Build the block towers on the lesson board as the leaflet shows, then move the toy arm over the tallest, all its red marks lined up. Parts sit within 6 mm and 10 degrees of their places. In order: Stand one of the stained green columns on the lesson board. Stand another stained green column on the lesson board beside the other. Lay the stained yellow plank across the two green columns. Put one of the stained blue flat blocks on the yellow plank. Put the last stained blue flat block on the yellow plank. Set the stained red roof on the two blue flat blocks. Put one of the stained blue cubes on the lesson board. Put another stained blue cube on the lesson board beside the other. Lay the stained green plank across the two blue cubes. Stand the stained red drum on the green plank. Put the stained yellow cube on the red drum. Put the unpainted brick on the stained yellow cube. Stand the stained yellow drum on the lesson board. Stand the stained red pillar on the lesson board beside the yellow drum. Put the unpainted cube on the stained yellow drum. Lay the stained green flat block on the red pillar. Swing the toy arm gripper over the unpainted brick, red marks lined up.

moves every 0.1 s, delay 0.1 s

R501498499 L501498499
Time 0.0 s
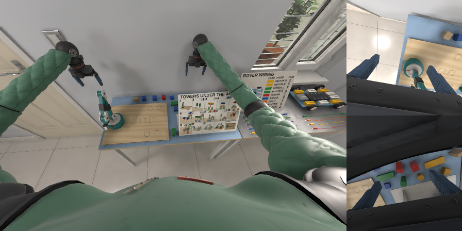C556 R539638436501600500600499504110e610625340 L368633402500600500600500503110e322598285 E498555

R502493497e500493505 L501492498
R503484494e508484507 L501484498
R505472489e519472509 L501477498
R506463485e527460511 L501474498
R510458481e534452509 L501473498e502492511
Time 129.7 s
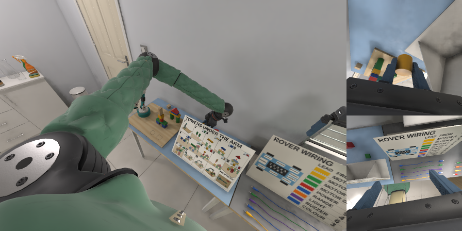C544 R640594311500600500583500445110e684571198 L548665393453587515469500405033e466557402 E533544

L461462527500502501500e461478502
Re500503505 L456469525e458482500
L454473522500501500500e457484498
L452479517500502500500e456489496
L452481515e456492495
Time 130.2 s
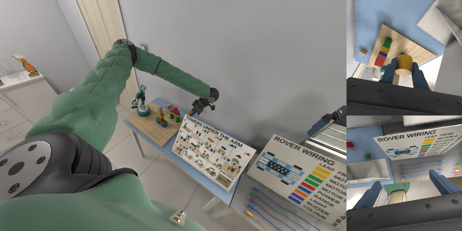C544 R641593311500600500583500445110e684571197 L526647406453587517467500406033e440545402 E533544

L449490512500502501500e456496493
L445497509500502501500e453499491
L446504503500502500500e456504490
L446508498
L446515494500502500500
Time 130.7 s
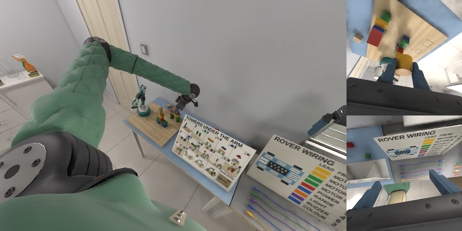C544 R641594311500600500583500445110e684571197 L499646411454587518463500407033e412542397 E533544

L448520492e457520485
L449522491500501501500e456526483
L452522492500501501500e461522483
L455525493500502500500
Re500502504 L458531493e470521483
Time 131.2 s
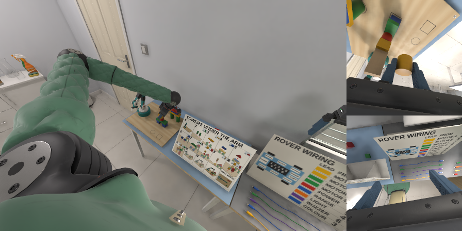C544 R641593312500600500583499445110e685571198 L472657407454587519460500408033e386551387 E533544

L463537494501501500500e479524487
L471540495e491518494
L481543495500501500500e504514502
L489543495e510515506
L495534496e510519505
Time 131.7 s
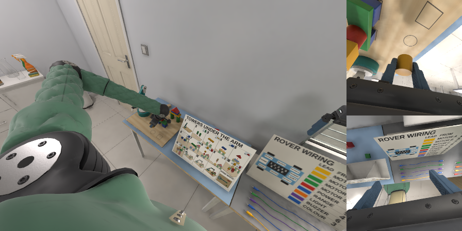C544 R641594312501600500583499445110e685571198 L456680405454587520459500409033e376561381 E533544

L498521498e506519502
L499509498
hold
hold
hold
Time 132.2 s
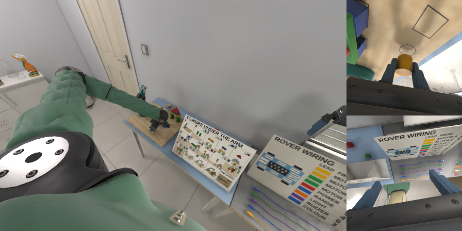C544 R641593312501600500583499445110e685571198 L455688404455587520459500409033e377567381 E533544

hold
hold
L501498499
L502498499
hold
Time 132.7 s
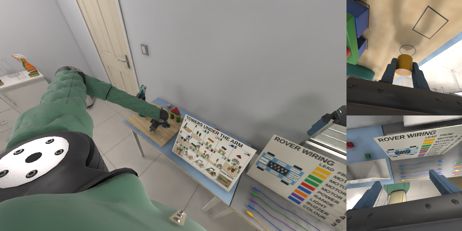C544 R641594312500600500583499445110e685571198 L455688404455587520459500409033e377567382 E533544

hold
hold
L500507497
L500515496
L499515497
L498509498
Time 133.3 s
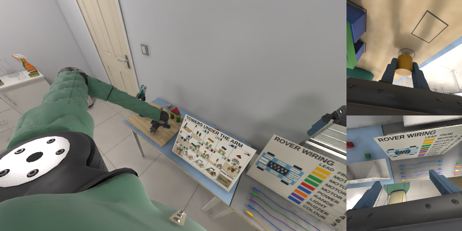C544 R641593312501600500583499445110e685571198 L456692404455587520459500409033e379569383 E533544

L499503499
L500500499501500500519
hold
hold
hold
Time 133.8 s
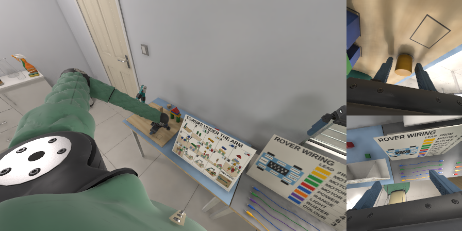C544 R641593312501600500583499445110e685571198 L455694404454587521459500409052e380570383 E533544

L499496499
L499486499
L498474499
L499460500
L501451500500500500509e488483494
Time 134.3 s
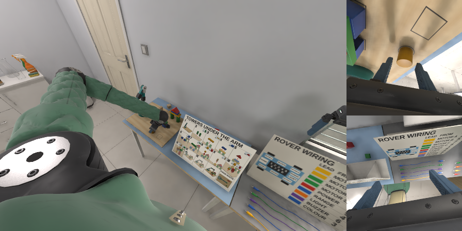C544 R641594312500600500583499445110e685571198 L455687403455587521459500409052e377568381 E533544

L510448501499500499500e495483498
L521451503499500498500e505487504
L532456505498500497500e516489511
L541461506498500496500
L546470506498500496500
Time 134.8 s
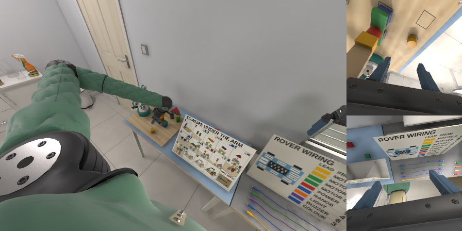C544 R641593312501600500583499445110e685571198 L466662406458589519458500409061e374560380 E533544

L551475505498500495500
L553481505498500495500
L554485506497500494500e545495523
L555487506497500494500
L554487507498500494500
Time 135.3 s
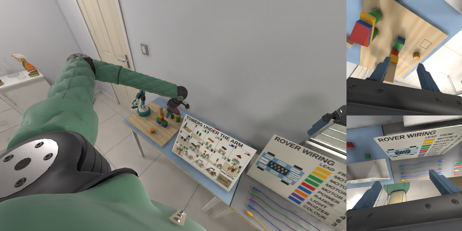C544 R641593312501600500583499445110e684571198 L494651409467593515459500409061e391556390 E533544

L554491503498500494500
L557494500497500493500
L556500497497500493500e549504515
Re500501504 L558505494498500493500
L558509490498500494500e550513511
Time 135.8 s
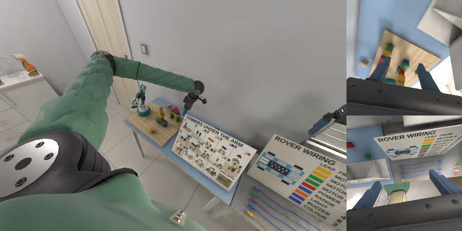C544 R641592311500600500583499445110e684570198 L524648410478597510459500409061e413555398 E533544

Re499500505 L556510488498500494500e549517510
L551517485497500493500e545521506
L549517486498500493500e543521504
L549517485498500493500e544520502
L548519484498500494500e545520501
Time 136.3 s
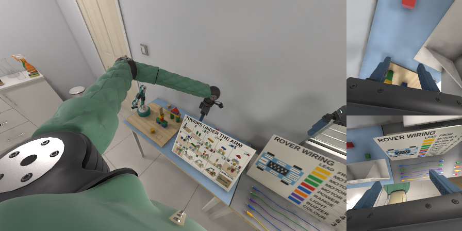C544 R641594311500600500583500445110e684571197 L554657403488599505459500409061e436564402 E533544

L548520483498500494500e545521499
L548522483498500494500e544524497
L544523487498500494500e541525495
L534526492498500495500e534525494
L520525495
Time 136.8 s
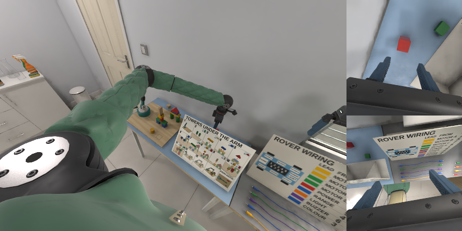C544 R641594311500600500583500445110e683571198 L579670395498600501459500409061e457573401 E533544

L506520498
L499512500
hold
L499499500
hold
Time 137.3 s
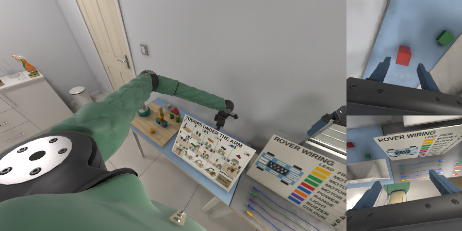C544 R640594311500600500583500445110e683571198 L582677394500600500459500409061e463580400 E533544

hold
hold
L497498500
L496498500
hold
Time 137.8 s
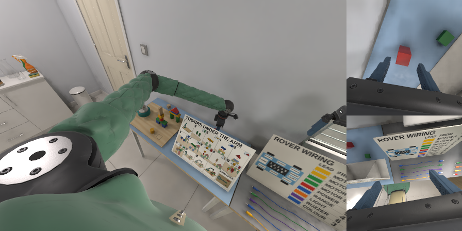C544 R640594311500600500583500445110e683571198 L582677394500600500459500409061e462580400 E533544

hold
L499499500
hold
L499503500
L500513500500502499500
L500522500500503499500
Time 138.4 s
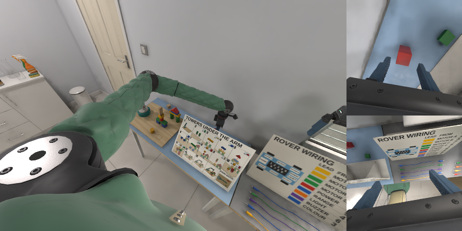C544 R640594311500600500583500445110e683571198 L582679394500600500459500409061e462580400 E533544

L500526501500502500500e513516495
L500525500e513515495
L500518499e511512496
L499509499e508509497
L499503499
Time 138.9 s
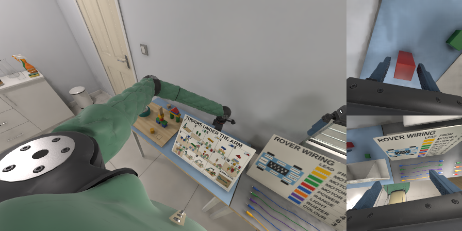C544 R640594311500600500583500445110e683571198 L583691394500600500456500410061e465586398 E533544

hold
hold
L498498499500500500462
hold
L499499500
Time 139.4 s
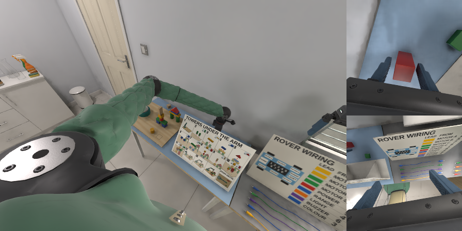C544 R640593311500600500583500445110e683571198 L583691394500600500456500410047e465586398 E533544

hold
hold
hold
L498494500
L497484500
L494472503500499499500
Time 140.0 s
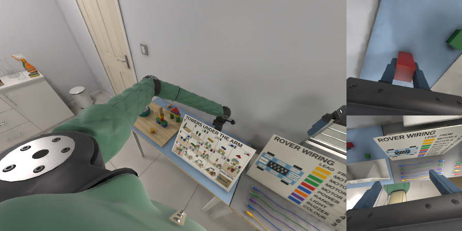C544 R640593311500600500583500445110e683571198 L582690395500600500456500410034e465586398 E533544

L486463508500496500500
L476464515500492500500e479483505
L466475521500489500500e472487504
L458484525500487500500e466494502
L453489526499485500500e463495501
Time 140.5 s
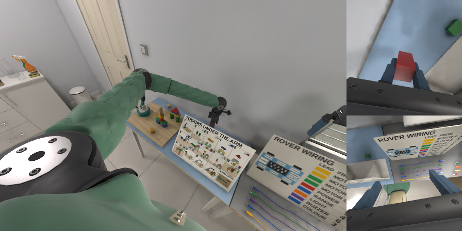C544 R640594311500600500583500445110e683571198 L571675402500600500469501405034e453578401 E533544

L452490525500485500500
L452491524500485500500
L451491524500484500500
L449493523500484500500e464495495
L450494518500484500500
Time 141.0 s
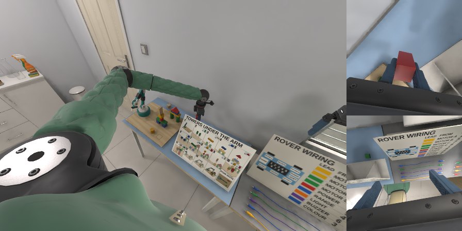C544 R641593311500600500583500445110e684571197 L546670416501600500497500400034e428574400 E533544

L449494512500483500500
L448496504499482501500
L446497499500482501500e461497488
L445499493500482500500e457496485
L448499485500483500500e457497483
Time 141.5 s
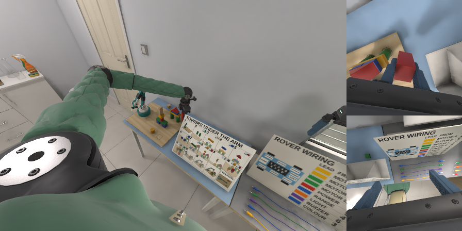C544 R641594311500600500583500445110e684571197 L518669420500600500530500405034e404571394 E533544

L451500479500484500500e460498482
L454502474500484500500e463500481
L455506471499484500500e464499480
L455509469499485500500
L457509469500485500500
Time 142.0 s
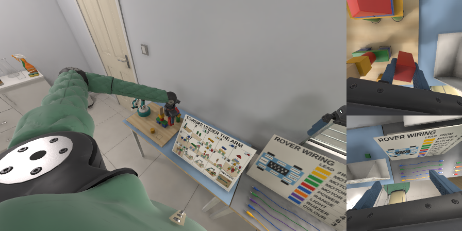C544 R641593312500600500583499445110e685571198 L492671408501600500557500418034e379569383 E533544

L457508467500485500500
L462508469500486500500
L466513473499488501500
L477516482499492501500
L489517492500496500500
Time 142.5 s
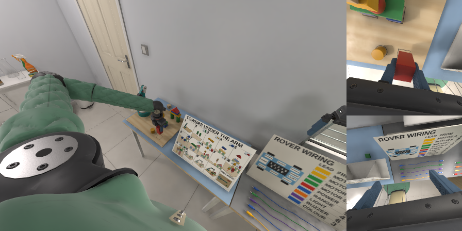C544 R641593312501600500583499445110e685571198 L472678393500600500576500435034e361568370 E533544

L497513497
L500505499
L500499498
hold
hold
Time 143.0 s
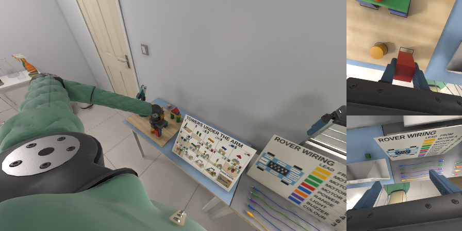C544 R641594312500600500583499445110e685571198 L470683392500600500577500437034e360569368 E533544

hold
hold
L502499499
hold
L501498498
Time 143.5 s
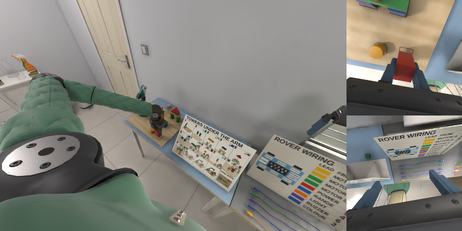C544 R641594312501600500583499445110e685571198 L471683392500600500577500436034e360569368 E533544

hold
hold
L501506498e510502508
L502513498
L502512499
L500508498
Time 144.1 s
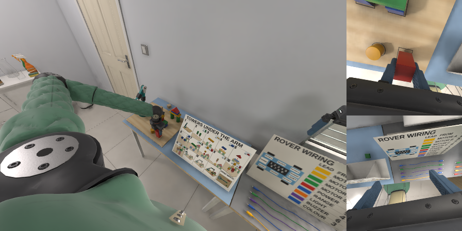C544 R641593312501600500583499445110e685571198 L471686392500600500577500436034e362570370 E533544

L500503499
L500500499500500500518
hold
hold
hold
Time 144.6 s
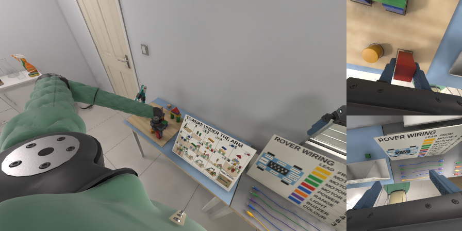C544 R641593312501600500583499445110e685571198 L471688391500600500577500437049e363571371 E533544

L500496499
L500487499
L499476500
L498466501
L496464503500500500509
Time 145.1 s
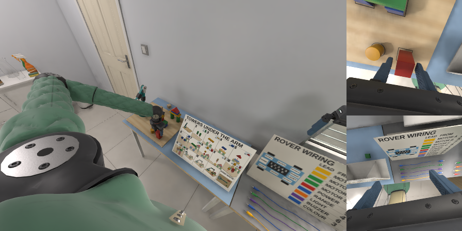C544 R641593312500600500583499445110e685571198 L471683392500600500577500436052e361569369 E533544

L488472512500501500500
L477485522500502500500
L468496530500503500500
L463501535500503500500
L463503537500503501500
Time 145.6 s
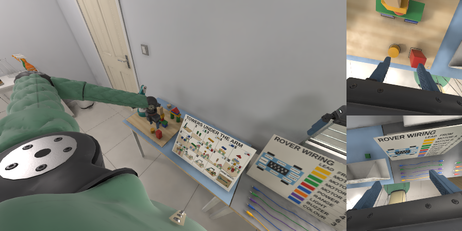C544 R641593312500600500583499445110e685571198 L462672401501600500575500434061e353564362 E533544

L466503541500504501500
L477504545501505500500e508499509
L489505548501504500500
L504505549501504500500
L516506549500504500500
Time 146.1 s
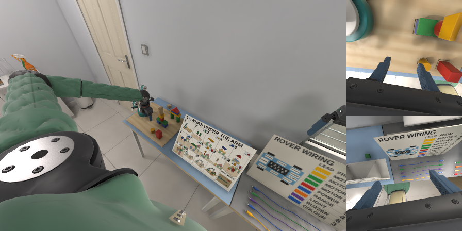C544 R642593312501600500583499445110e685571198 L448675425501600500570499429061e353563362 E533544

L525505547501504501500
L530505544501504501500
L533506542501504500500e548512535
L533506539501503500500e548511532
L535505540501503500500e550512530
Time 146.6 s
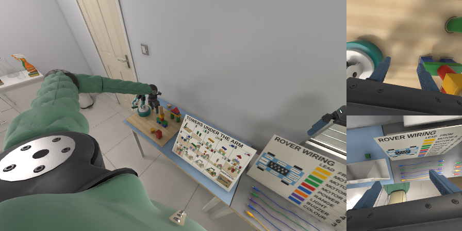C544 R641594312501600500583499445110e685571197 L460680450500600499565499424061e371569377 E533544

L535505540501503500500e553514529
L534505540501503500500e554514526
L534505539501504500500e558516525
L533504537501504500500e558517522
L530503534501503500500e555516518
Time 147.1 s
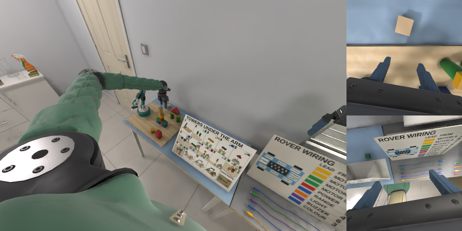C544 R641593311501600500583499445110e684571197 L479684472500600499560499420061e396574390 E533544

L522502525501502500500
L515501517
L507499508
hold
hold
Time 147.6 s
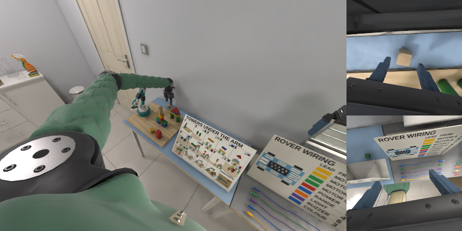C544 R641593311500600500583499445110e684571197 L489685485500600500557499418061e413578395 E533544

hold
L500509499
L499519499500499500500
L499523499
L499521499
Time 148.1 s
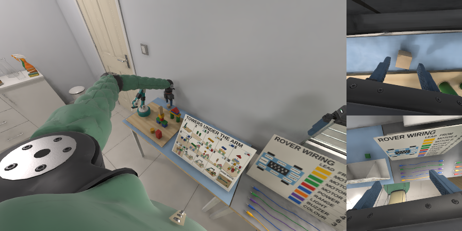C544 R641593311501600500583499445110e684571197 L489690485500600500558500418061e414581395 E533544

L499517498
L500510498e518509502
L500504498
hold
hold
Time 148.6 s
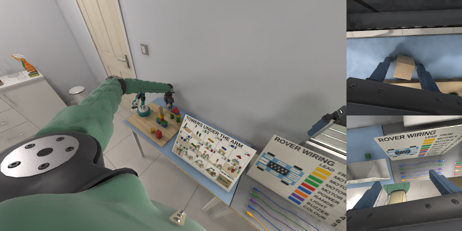C544 R641594311501600500583499445110e684571197 L489699485501600500558500418061e418585395 E533544

L499498499500500500463
hold
hold
hold
hold
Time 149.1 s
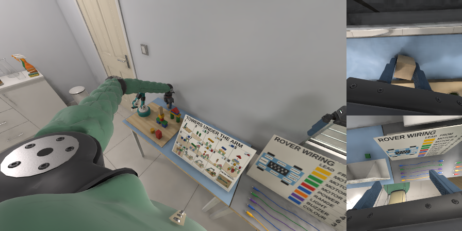C544 R641594311500600500583499445110e684571197 L489699485501600500558499418035e417585395 E533544

hold
L500496499
L500486499
L499474499
L495462494
L491454487500499500500
